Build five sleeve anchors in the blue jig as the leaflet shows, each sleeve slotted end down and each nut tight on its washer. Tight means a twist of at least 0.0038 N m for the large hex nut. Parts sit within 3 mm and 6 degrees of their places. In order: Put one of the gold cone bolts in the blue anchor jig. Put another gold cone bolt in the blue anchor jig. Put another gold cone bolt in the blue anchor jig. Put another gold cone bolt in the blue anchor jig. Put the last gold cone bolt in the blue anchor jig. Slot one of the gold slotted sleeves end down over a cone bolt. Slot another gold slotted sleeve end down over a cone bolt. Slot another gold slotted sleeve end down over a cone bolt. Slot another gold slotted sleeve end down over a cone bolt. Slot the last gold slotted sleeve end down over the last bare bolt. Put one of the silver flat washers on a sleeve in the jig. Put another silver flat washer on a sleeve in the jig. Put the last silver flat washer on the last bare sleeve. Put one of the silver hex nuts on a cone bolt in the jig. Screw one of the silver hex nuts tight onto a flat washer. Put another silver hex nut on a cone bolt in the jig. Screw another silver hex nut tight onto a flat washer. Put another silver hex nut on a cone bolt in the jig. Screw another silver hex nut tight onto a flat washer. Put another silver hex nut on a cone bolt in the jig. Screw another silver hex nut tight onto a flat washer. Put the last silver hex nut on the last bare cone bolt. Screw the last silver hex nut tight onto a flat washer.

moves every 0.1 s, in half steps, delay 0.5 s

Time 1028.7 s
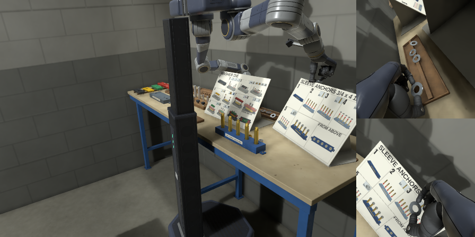C521 R643572515500600500588500548016t517525607i517568608m507545564r490542557l478541552e574497442 L617638663502600503447498585015t517475606i517432608m506457567r490459560l479460555e535567664

Le515452540
Le518450535
R498500499 Le522450532
Le525452527
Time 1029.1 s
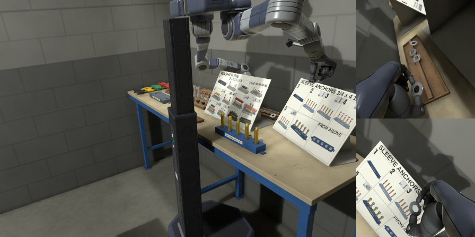C521 R643572515500600500588500548016t517525607i517568608m507545564r490542557l478541552e574497442 L617638663502600503447498585015t517475606i517432608m506457567r490459560l479460555e535562670

Le528454522
Le531454519
Le534456515
Le535460510
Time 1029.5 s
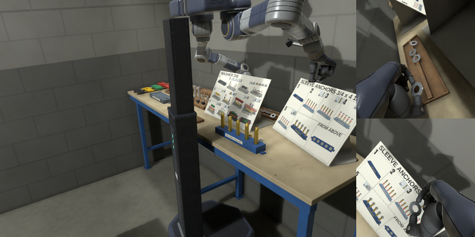C521 R643572515500600500588500548016t517525607i517568608m507545564r490542557l478541552e574497442 L617638663502600503447498585015t517475606i517432608m506457567r490459560l479460555e539548680

Le535462508
Le526474504
hold
hold
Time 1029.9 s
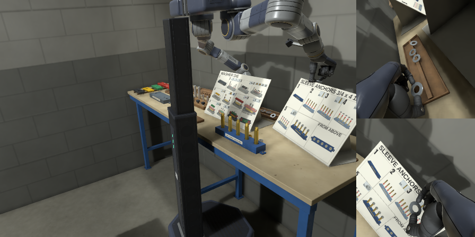C521 R643572515500600500588500548016t517525607i517568608m507545564r490542557l478541552e574497442 L617638663502600503447498585015t517475606i517433608m506457567r490459560l479460555e543541684

hold
L498496500
L498484499498500500500
L496460493496498501500
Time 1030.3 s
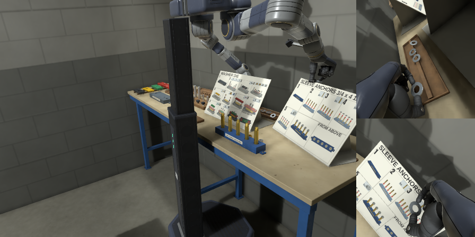C521 R643572515500600500588500548016t517525607i517568608m507545564r490542557l478541552e574498442 L617638663502600503447498585015t517475606i517433608m506457567r490459560l479460555e550533686

L496432491494496501500e469468516
L491412490494494501500e455464517
L483404490e450456516
L479406489498496500500e452456513
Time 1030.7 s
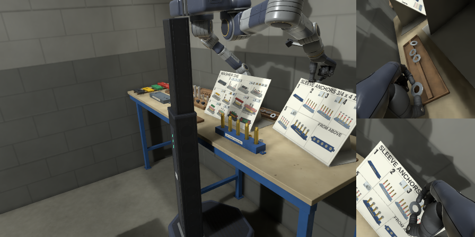C521 R642572515500600500588500548016t517525607i517568608m507545564r490542557l478541552e574497442 L617637663502600503447499585015t517475606i517433608m506457567r490459560l479460555e550532686

L479420490500498502500e459462510
L482442492
L489468496500498502500t500498500i501504499
Rt500502499i501495498 L496488499e492498500
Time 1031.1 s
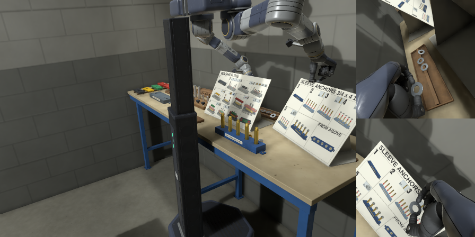C521 R643572515500600500588500548016t517525607i517568608m507545564r490542557l478541552e574497442 L616621661501600499445501583015t517475606i517433608m506457567r490459560l479460555e544525689

hold
hold
hold
L498498499
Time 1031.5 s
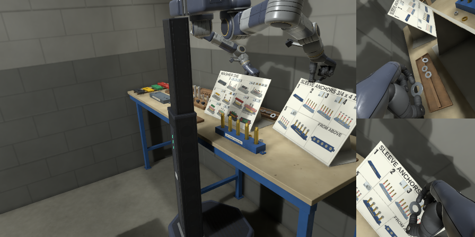C521 R642572515500600500588500548016t517525607i517568608m507545564r490542557l478541552e574497442 L612605659500600500443500582015t517475606i517433608m506457567r490459560l479460555e534515692

L502486500500498500500
L510458500500494500500
L518424496500488498500
L520400487500484498500
L516392480500482500500e497420497
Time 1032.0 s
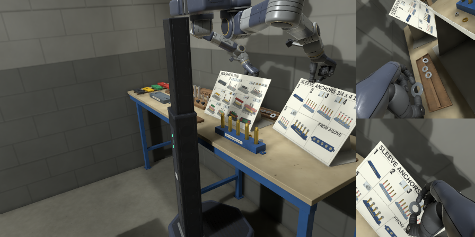C521 R643572515500600500588500548016t517525607i517568608m507545564r490542557l478541552e574497442 L612605659500600500443500582015t517475607i518433608m506457567r490459560l479460555e533516691

L510400473500484502500
L505420470500488500500
L501448477500492500500
L498476490
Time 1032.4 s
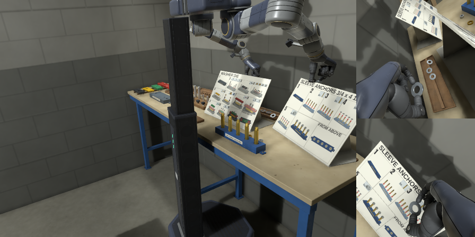C521 R643572515500600500588500548016t517525607i517568608m507545564r490542557l478541552e574497442 L614596659500600500439500579015t517475607i518433608m506457567r490459560l479460555e532510692

L498494499
hold
hold
hold
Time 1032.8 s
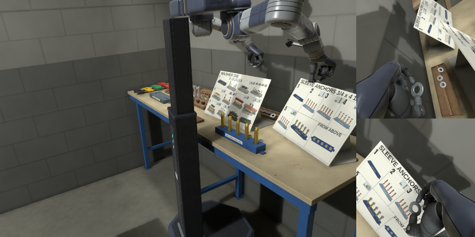C521 R642572515500600500588500548016t517525607i517568608m507545564r490542557l478541552e574497442 L617575654500600500430500571015t517475607i518433608m506457567r490459560l479460555e531494690

Le499510502
Le493526506
Le491534506
hold
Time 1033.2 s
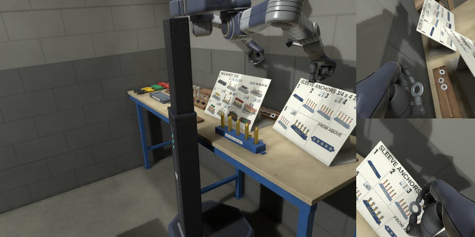C521 R643572515500600500588500548016t517525607i517568608m507545564r490542557l478541552e574497442 L617572652500600500429500570015t517475607i518433608m506457567r490459560l479460555e531492690

L498498500500498500500
hold
L498500499500500500500
hold
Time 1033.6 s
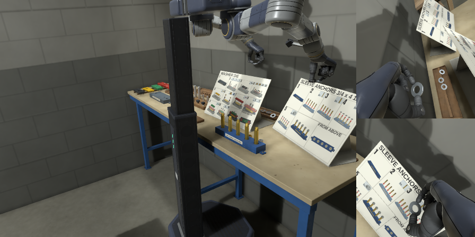C521 R643572515500600500588500548016t517525607i517568608m507545564r490542557l478541552e574497442 L617572652500600500429500570015t517475607i518433608m506457567r490459560l479460555e530494691

hold
B497498502
B490494506
B481488511
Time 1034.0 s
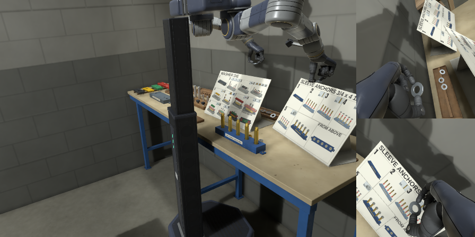C521 R643572515500600500588500548016t517525607i517568608m507545564r490542557l478541552e574497442 L617572652500600500428500570015t517475607i518433608m506457567r490459560l479460555e529497691

B471481516
B463475522
B456471526
B452468528
B449465530
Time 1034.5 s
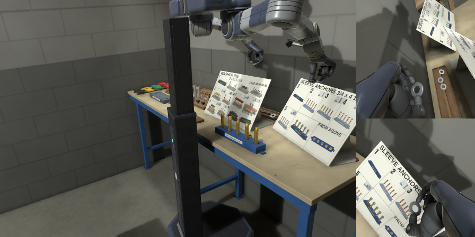C521 R642572515500600500587501549016t517525607i517568608m507545564r490542557l478541552e573497441 L616572652499600500428500569015t517475607i518433608m506457567r490459560l479460555e527497689

B447464532
B447465532
B450466530
B454468527
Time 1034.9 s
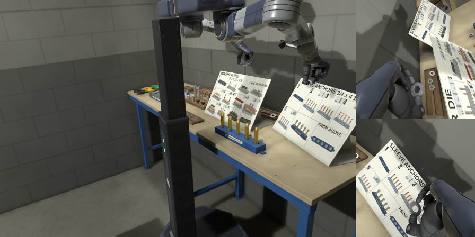C521 R631572509500600500584500554016t517525607i517568608m507545564r490542557l478541552e567497430 L596572643500600500424500564015t517475607i518433608m506457567r490459560l479460555e505496675

Lt501498499 B458472524
B465478521
B474483516
B483489510
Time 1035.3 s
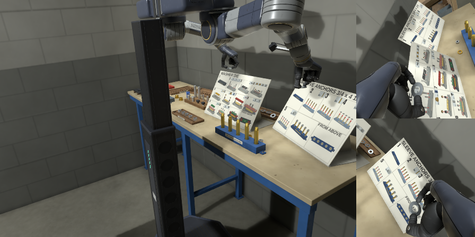C521 R616572496500600500578500563016t517525607i517568608m507545564r490542557l478541552e561497410 L566572627500600500417500556015t517475607i518433608m506457567r490459560l479460555e470497646

B492495504
hold
hold
hold
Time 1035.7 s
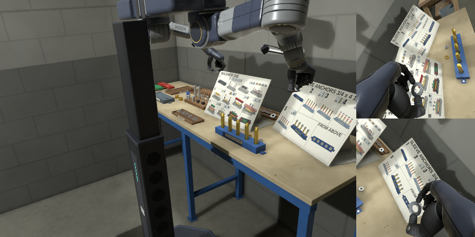C521 R607572487500600500573500568016t517525607i517568608m507545564r490542557l478541552e559497401 L549571614500600500414500550015t517475607i518433608m506457567r490459560l479460555e455497631

hold
hold
hold
hold
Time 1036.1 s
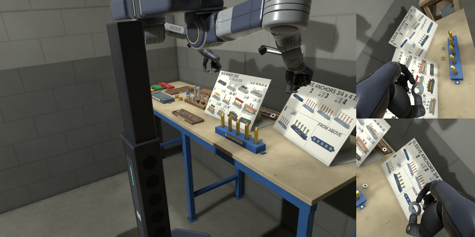C521 R605572485500600500572500569016t517525607i517568608m507545564r490542557l478541552e558497397 L544572611500600500413500549015t518475607i518433608m506457567r490459560l479460555e450497626

hold
hold
R495504505 L501506494500502500500
R490510509 L501512485500504500500
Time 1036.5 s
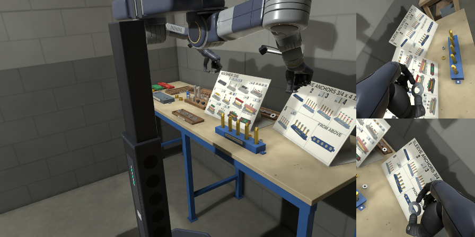C521 R605572486500600500572500569016t517525607i517568608m507545564r490542557l478541552e558497397 L545572611500600500413500549015t518475607i518433608m506457567r490459560l479460555e450497626

R483522514500498500500 L500520475500508500500
R478532521 L502530467500512498500
R474540531500498500500 L507540459501514498500
R472546537502496500500t499502499i501494497 L508544455502516500500e533522511
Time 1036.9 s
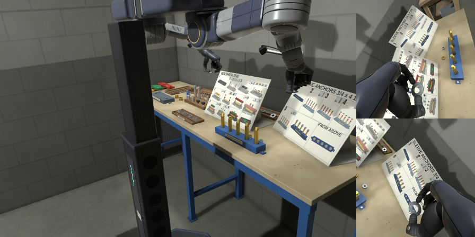C521 R605572486500600500572500569016t517525607i517568608m507545564r490542557l478541552e558497397 L545572611500600500413500549015t518475607i518433608m506457567r490459560l479460555e450497626

R470548538 L508546453500518500500
R470548538500498498500 L508546453500518498500
R468548538500496498500 L505546452500518498500e537528508
R468546538 L506546454500518500500
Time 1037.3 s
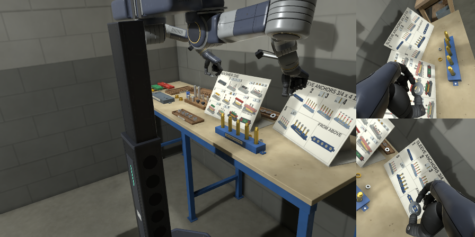C521 R602577489500600500571500570016t517525607i517567608m507545564r490542557l478541552e561503398 L545577607500600500416500554015t518475607i518433608m506457567r490459560l479460555e452500627

R467546536500498500500 L508546453500518500500
R467548536500496500500e512558532 L509544453501518498500
R471548535 L508544453501516498500
R473544533502498500500 L506544455500514500500
